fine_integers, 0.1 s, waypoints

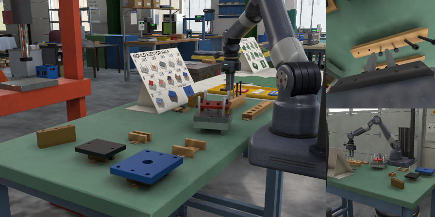R 431 -366 959, 0 0 -100, 1 -100 0, 28. Base. Camera -176 1190 1252, 52 -82 -23, -85 -53 -1
43111,-36632,95899,31413,111,-22,2768,0,0,0

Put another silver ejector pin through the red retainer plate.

43079,-36600,95983,31412,133,-52,32,19,83,0
